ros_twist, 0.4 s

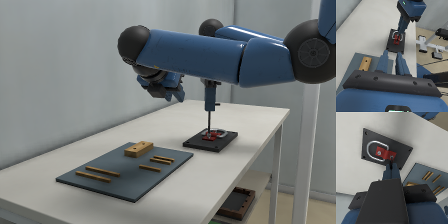R 529 -156 959, 0 0 -100, -45 89 0, 5. L 565 27 1021, 0 -82 -57, -100 0 0, 24. Camera 240 760 1159, 42 -88 -22, -91 -43 0

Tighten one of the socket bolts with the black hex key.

right_twist: {linear: {x: 0.000, y: 0.000, z: 0.002}, angular: {x: 0.00, y: 0.00, z: 0.75}}
right_gripper: {position: 0.000}
left_twist: {linear: {x: 0.000, y: 0.000, z: 0.000}, angular: {x: 0.00, y: 0.00, z: 0.00}}
left_gripper: {position: 0.024}
